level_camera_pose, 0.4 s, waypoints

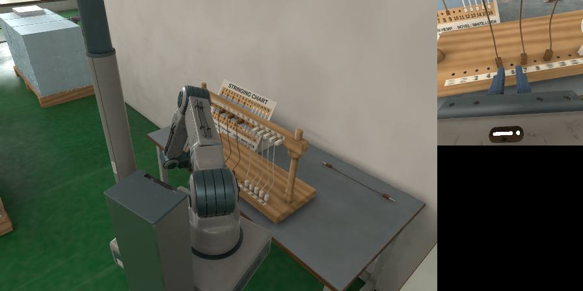R -42 878 1188, 74 45 50, 56 1 -83, 19. Base. Camera 977, 0 55 83, 100 0 0
R490720547574545550556501417019 B500500500

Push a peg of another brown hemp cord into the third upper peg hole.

R510712515574564522527501404019
